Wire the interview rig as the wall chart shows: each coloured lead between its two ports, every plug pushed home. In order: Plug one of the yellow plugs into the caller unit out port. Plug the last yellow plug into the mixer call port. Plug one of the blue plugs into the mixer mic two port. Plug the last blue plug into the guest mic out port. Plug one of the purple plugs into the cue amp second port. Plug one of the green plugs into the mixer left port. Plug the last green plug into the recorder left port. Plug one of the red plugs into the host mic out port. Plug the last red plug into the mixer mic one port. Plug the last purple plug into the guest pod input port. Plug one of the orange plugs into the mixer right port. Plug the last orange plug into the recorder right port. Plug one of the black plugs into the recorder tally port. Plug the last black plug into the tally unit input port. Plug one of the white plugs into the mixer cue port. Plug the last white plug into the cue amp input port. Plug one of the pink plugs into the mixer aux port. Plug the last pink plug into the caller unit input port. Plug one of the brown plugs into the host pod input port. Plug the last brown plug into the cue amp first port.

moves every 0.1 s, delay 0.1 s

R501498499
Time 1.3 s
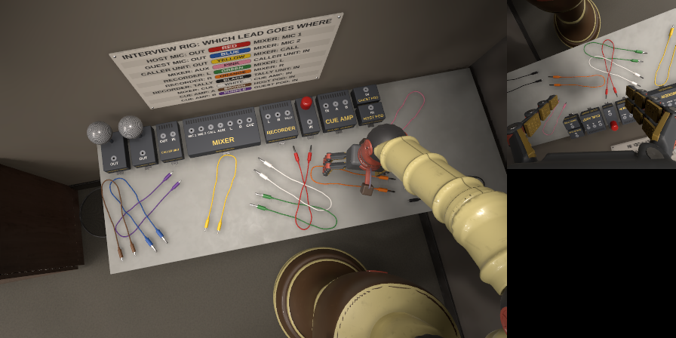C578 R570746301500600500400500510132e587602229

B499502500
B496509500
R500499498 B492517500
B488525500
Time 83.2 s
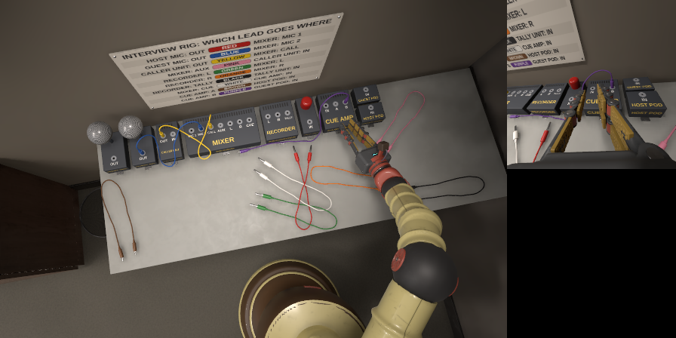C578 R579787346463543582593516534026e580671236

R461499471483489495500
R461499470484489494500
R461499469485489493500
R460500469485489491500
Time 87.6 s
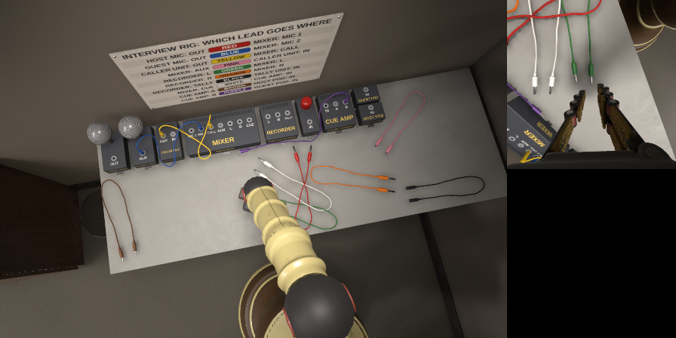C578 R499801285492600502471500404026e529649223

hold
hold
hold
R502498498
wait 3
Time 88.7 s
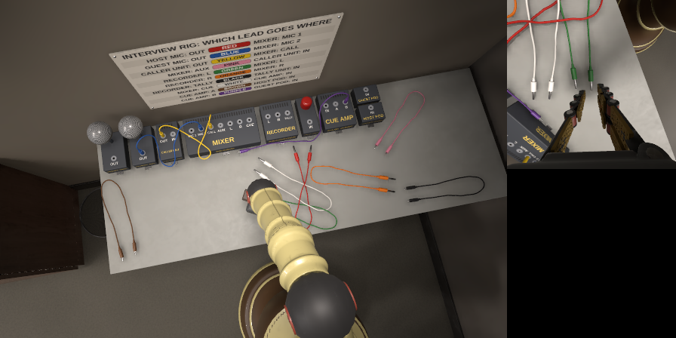C578 R503804284492600502471499404026e530650224

R516522493500501498500
R511520495
R506516496
R503513497
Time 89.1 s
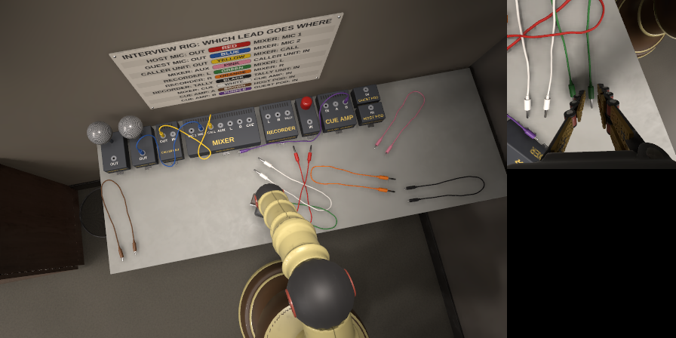C578 R510813282495600501470500404026e530654230

R502509498
R502505499
Re496503509
R501501499500500500474
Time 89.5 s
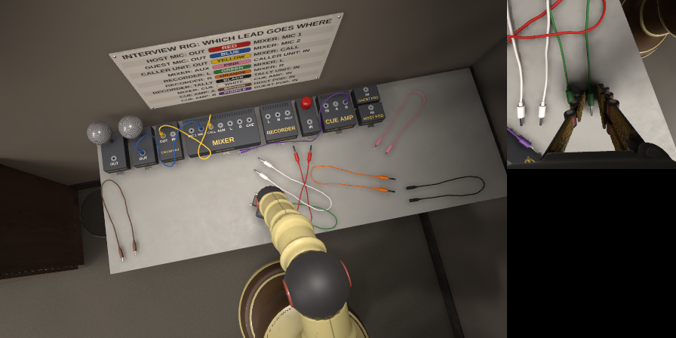C578 R510818282495600501470500404026e529656232

hold
hold
hold
hold
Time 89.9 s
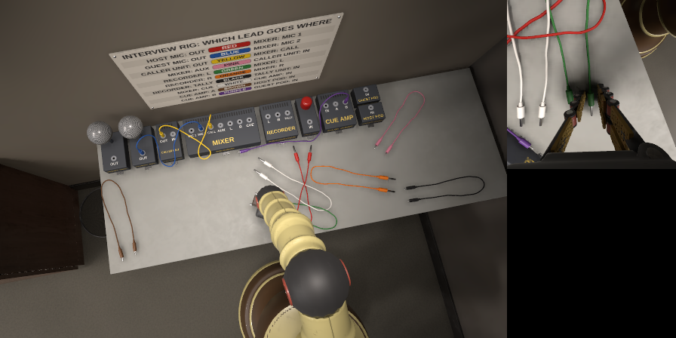C578 R510818282495600501470499405026e529656233

hold
hold
hold
hold
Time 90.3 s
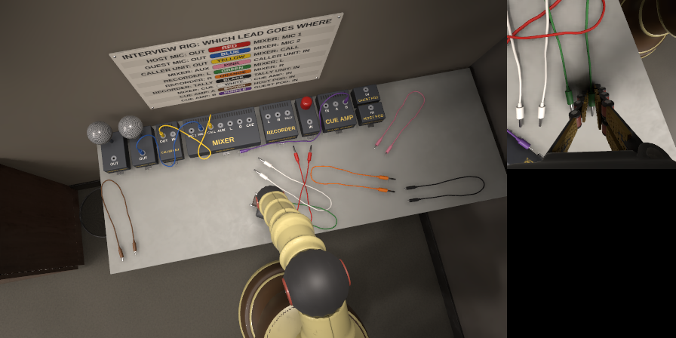C578 R510818281495600501470499405013e529656233

hold
hold
hold
R501484500
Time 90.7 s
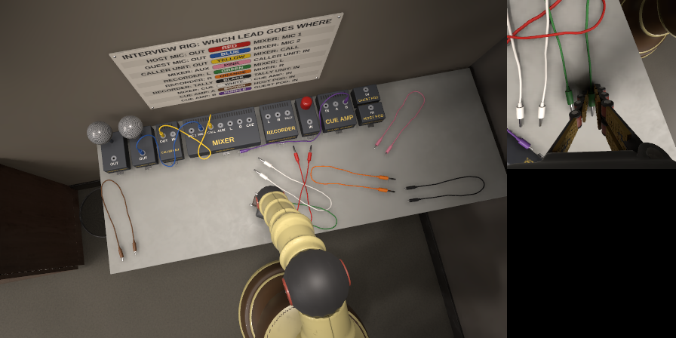C578 R510818281495600501470499405012e529656233

R500468500
R499453499
R499448497
R500444498502498499500
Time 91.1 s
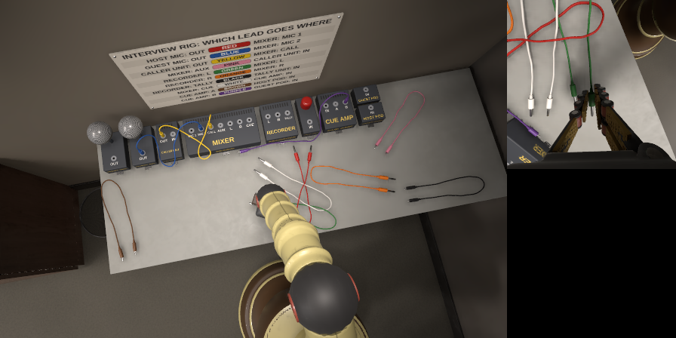C578 R510807282495600502470500405012e532650225

R501444499504495498500
R499443500507491496500
R497443501510488494500
R496444501511487493500
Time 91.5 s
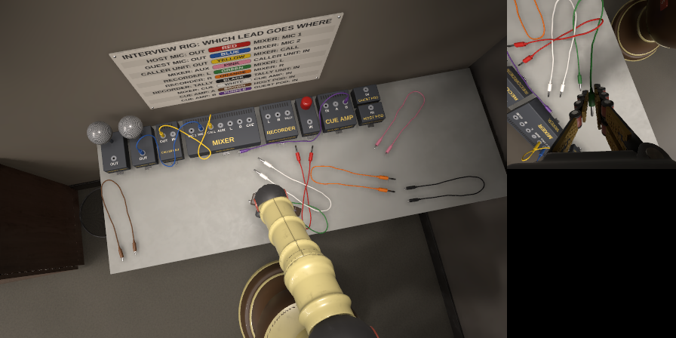C578 R510784281497600508477507403012e536639207

R495445500512487492500
R494446500512487492500
R493447500512487493500
R493446501513488493500
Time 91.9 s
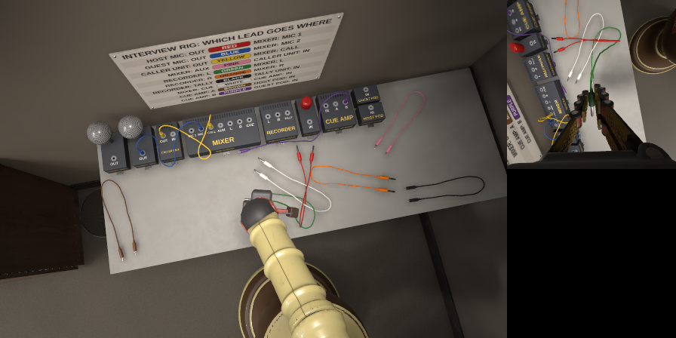C578 R507760282505596526498526404012e542633187

R493446500514489493500
R489446499514489494500
R487446499514489494500
R485446501514489494500
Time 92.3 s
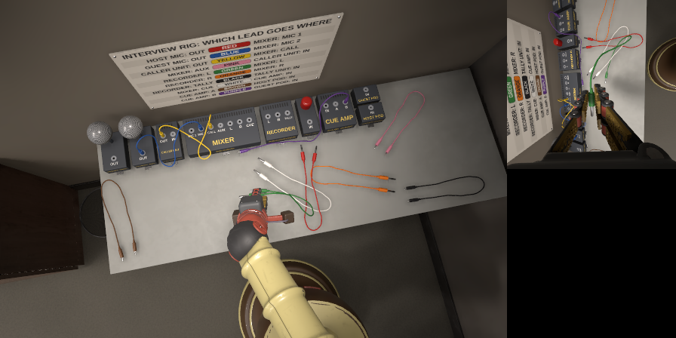C578 R503735282507587549520546414012e552630168

R484446502515490494500
R485446502515490494500
R486444500516491494500
R486443500516491495500
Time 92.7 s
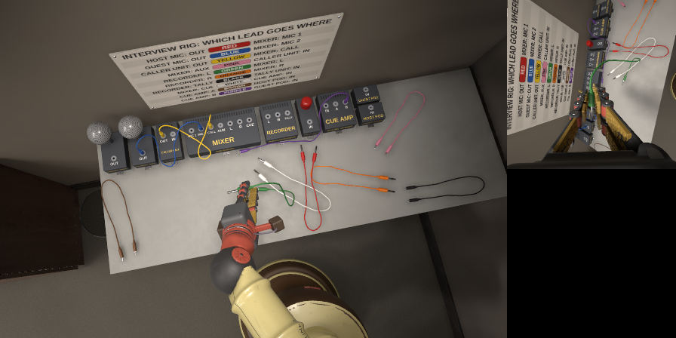C578 R497715283506576565535559428012e557631162

R485444500516492496500
R484445501516493496500
R483446502516494496500
R481447505516495496500
